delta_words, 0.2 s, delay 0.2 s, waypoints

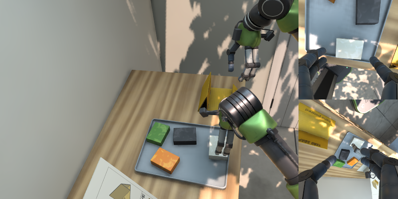R 192 542 607, -22 93 -29, 34 -20 -92, 52, tips 0 -34 145, 12 34 147, -12 35 147. L 122 687 472, -14 99 2, 20 1 98, 93, tips 0 56 145, 12 -55 147, -12 -55 146. Base. Camera 774, -12 71 69, 99 16 0

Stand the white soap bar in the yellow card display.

R left 1 up 1 away 1 tipaway 0 open 1t500500500i500500500m500500500 L down 9 tipaway 0 open 1t500500500i500500500m500500500 B500500500
